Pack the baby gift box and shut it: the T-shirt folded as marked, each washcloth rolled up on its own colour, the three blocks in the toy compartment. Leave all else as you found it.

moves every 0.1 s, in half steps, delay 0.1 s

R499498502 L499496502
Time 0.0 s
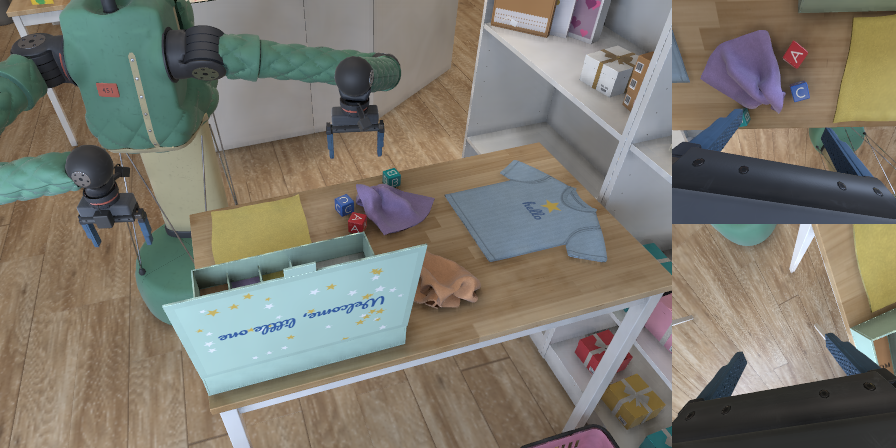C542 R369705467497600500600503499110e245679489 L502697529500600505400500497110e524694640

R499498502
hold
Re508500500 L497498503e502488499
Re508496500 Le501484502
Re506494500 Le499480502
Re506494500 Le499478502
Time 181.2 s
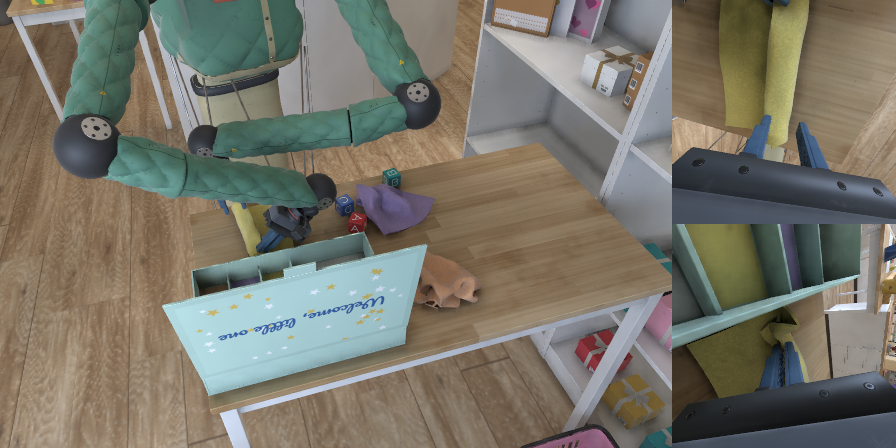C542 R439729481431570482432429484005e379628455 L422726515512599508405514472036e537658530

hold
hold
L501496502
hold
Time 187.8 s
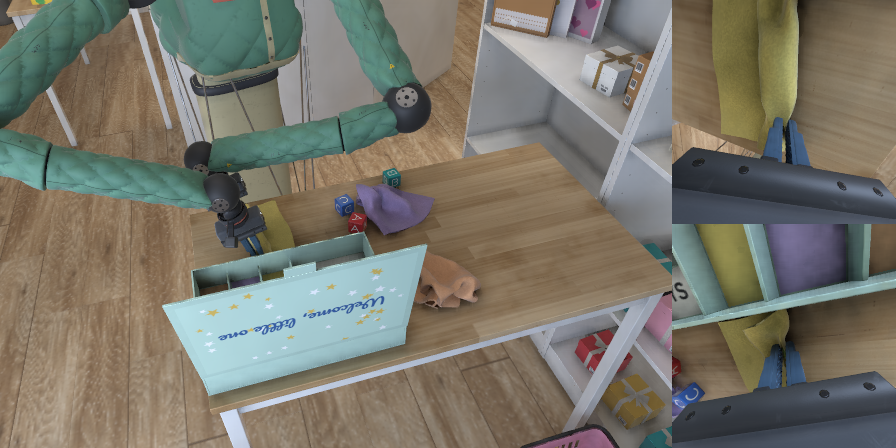C542 R434733480525597507406526476007e311628469 L423735515523597511407525473006e531660529

R508482506490500532500 L508482508492500531500
R508478506490500532500e570486468 L510480507492500531500
R508478506492500529500e570486470 L510482507492500531490
R510480506492500529500e575488471 L508484506492500531500
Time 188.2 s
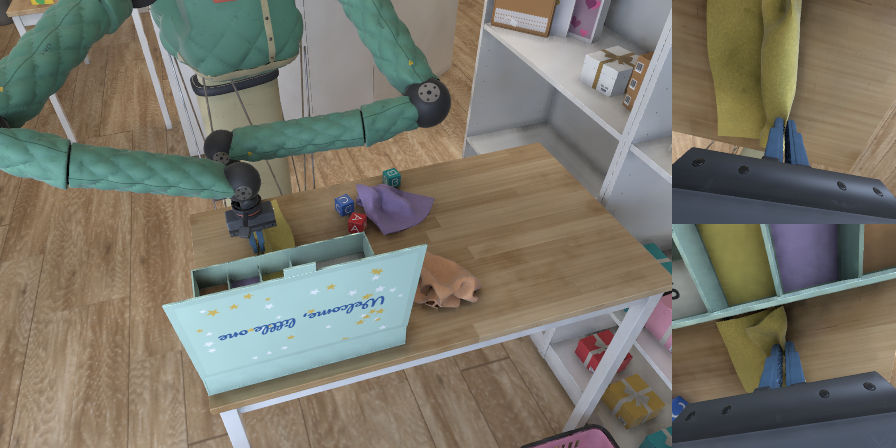C542 R437728481501600501403501475006e326626462 L425732516498600504404500472004e547662539

R510484507492500531490 L508484508490500532500
R514482506492500531500 L514484506490500532500e566506558
R519488509490500532500 L521488509490500532500e570506565
R522490512491500534500 L526490511491500534500e574508577
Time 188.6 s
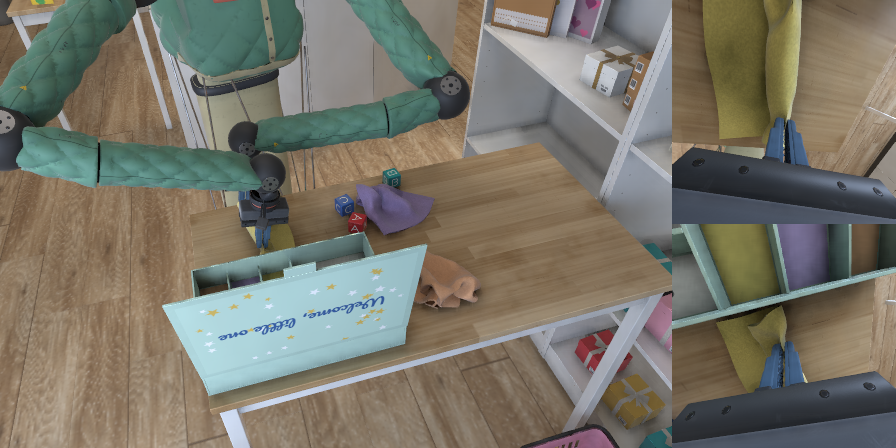C542 R439725482482598496405482476005e338624458 L427729516479598499406479472004e557663547

R528490511489500534500 L529492513491500534500
R530490510489500534500 L530494510491500534500
R528498511491500534500 L529498513491500534500
R526504509492500531500 L526502509490500532500
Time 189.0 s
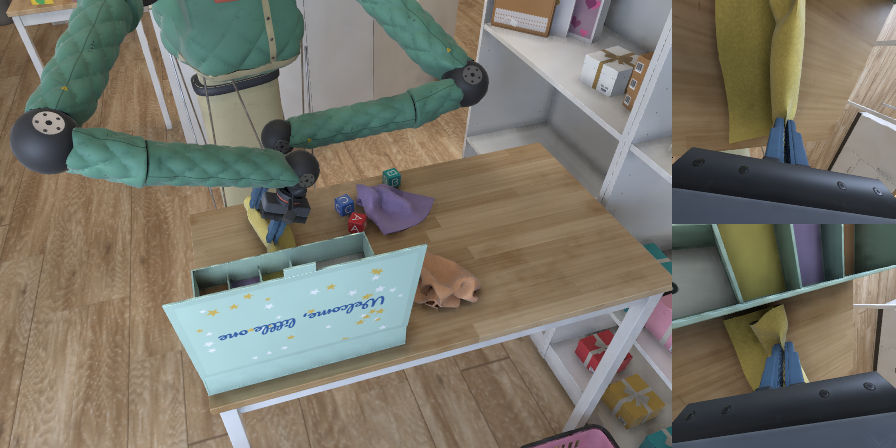C542 R446723484458590489412457478005e360625454 L433728518456589492414455475003e572666565

R524508510492500531500e603512504 L521508509490500532500
R519512509492500529500e610498507 L519514509492500531500
R517518508490500530500e615490509 L519520509492500531500
R516520504491500527500e602504515 L517522508492500529500
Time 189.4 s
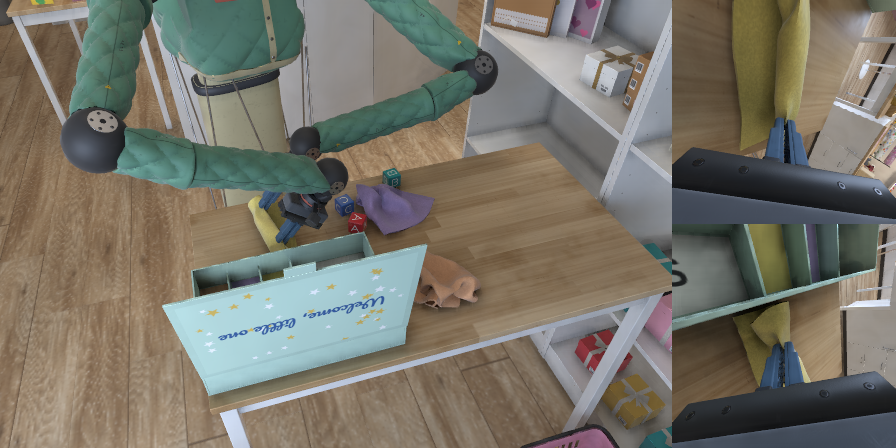C542 R451726486439578484425437482004e382626455 L438730520436576487427435478003e582668583

R509512504495500518500 L510514506495500518500
hold
L494500500500500500500
R496498499500500500500
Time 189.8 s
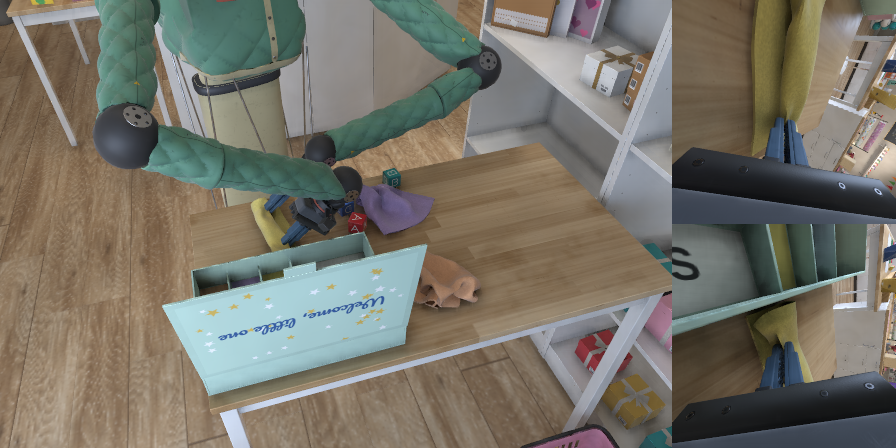C542 R454728486431570481432428484004e395626457 L440733521428568485435427480003e586668591

hold
L499500502
L499500502500500500515
L496498501500500500506
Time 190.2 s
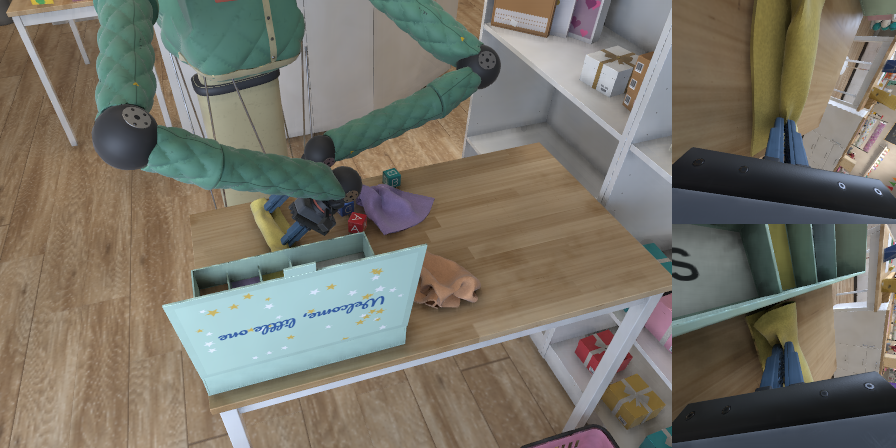C542 R454728486431570481432428484004e395626457 L440733520428568484435427480003e586668591

L492494502500500500516
L492492500
L494492500
L503494503501500498500
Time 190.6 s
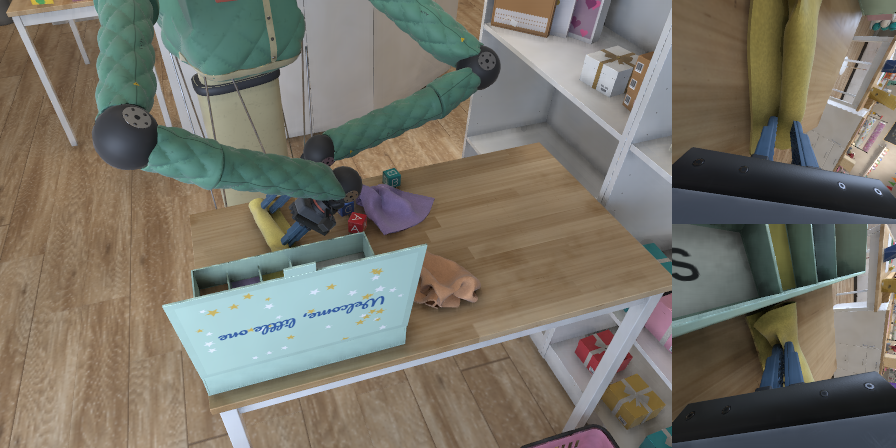C542 R454728486431570481432428484004e395626457 L439732520428568484435427480019e586668591

L512496507502500493500
L516496506502500491500
L514496506502500491500
L510496506502500493500e507480488
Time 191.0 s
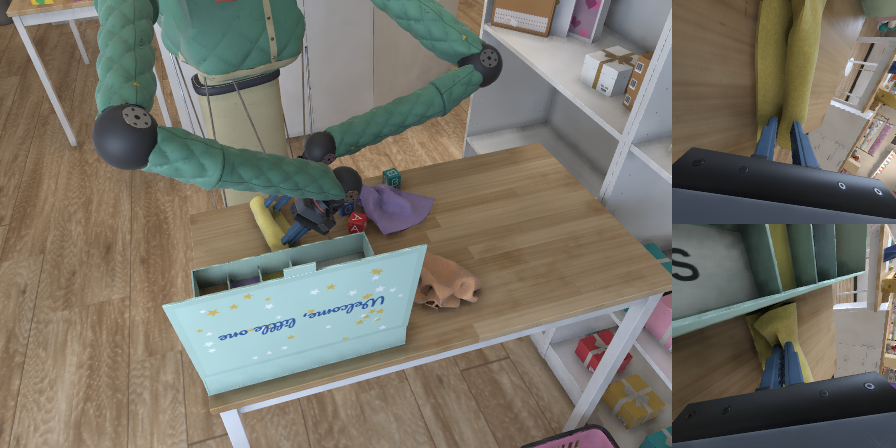C542 R454728486431570481432428484004e395626457 L442732521431571485432430479019e587667591

L505494505502500491500e503482482
L503488503505502482500
L499484502509502473500
L496476501509500466500
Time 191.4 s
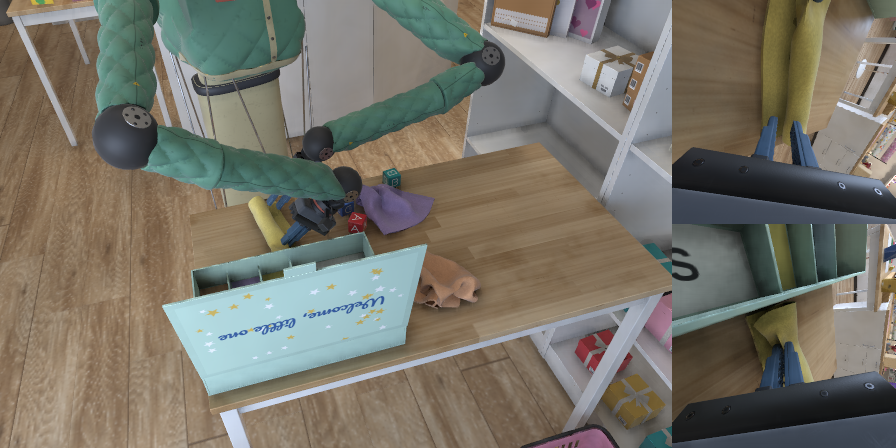C542 R454728486431570481432428484004e395626457 L444730522439578488425438478019e587664588

L496474501509500464500
L498478501509500464500
L499480502511500464504
L494488502509500466500
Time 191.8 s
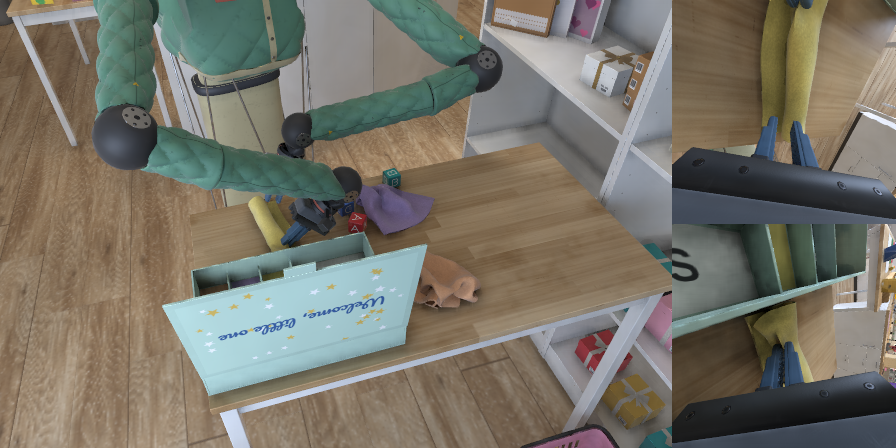C542 R454728486431570481432428484004e395626457 L444726522461592493412461474019e582661574

L489496499510500468508e455480421
L482498495510500468500e445482416
L473496493508500469504e435486416
L467500495508500469500
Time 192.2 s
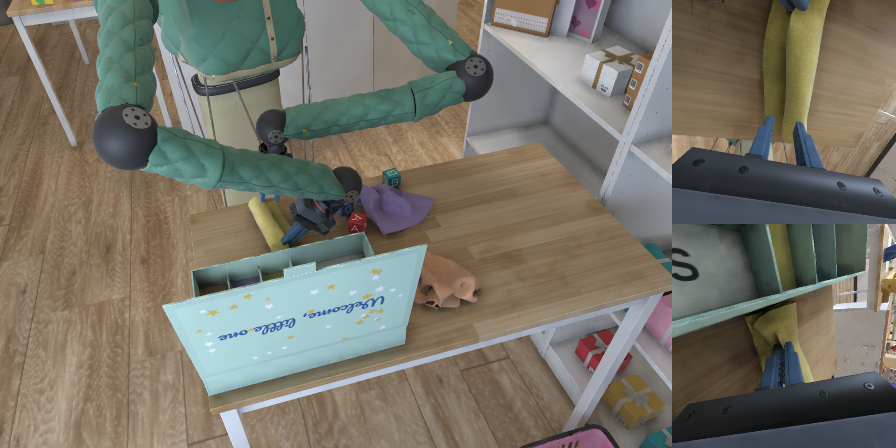C542 R454728486431570481432428484004e395626457 L442725521484599500405484472031e572657557

L462500492508500469504
L460502490510500470500
L460502490508500471500
L474500495505500482500
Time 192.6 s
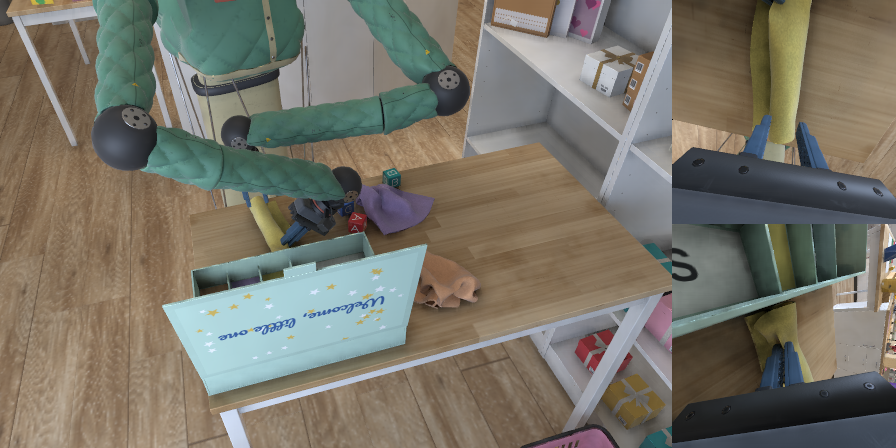C542 R454728486431570481432429484004e395626457 L435726519506600507404508472035e554656540

L487498499502500493500
L501498502
hold
hold
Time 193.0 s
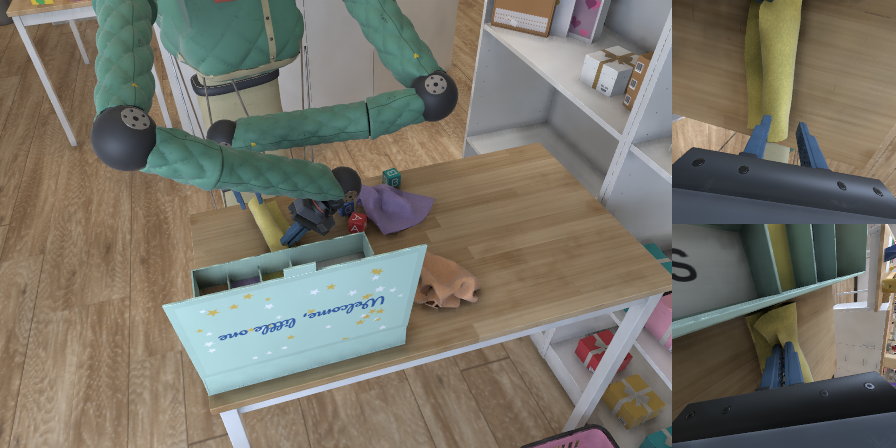C542 R454728486431570481432429484004e395626457 L432726518512599508405514472035e547656535

hold
L501514504502500491500
R501498502 L502528506503500482503e472500483
R502498501 L501532504505500480500
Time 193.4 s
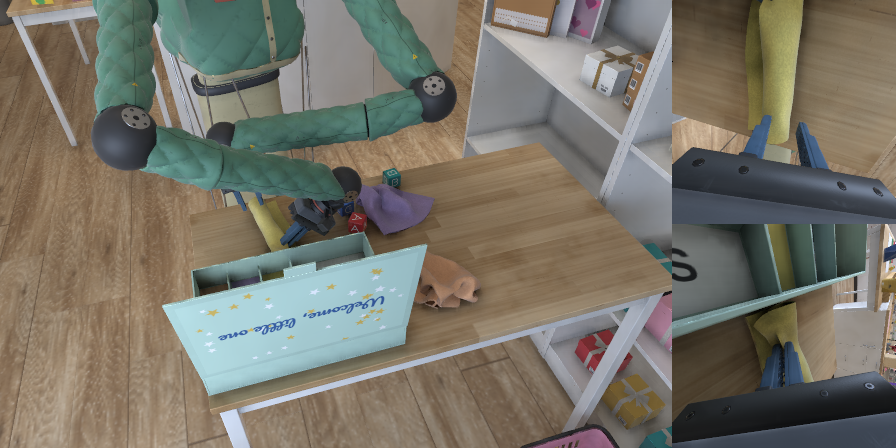C542 R454728486431570481432429484004e395626457 L433728519516598509406518472035e545656534

L501528502505500482500
R502496501 L501524502503500489500
R502496501500500500514 L501518502501500496495
R502494501500500500506 L501514504
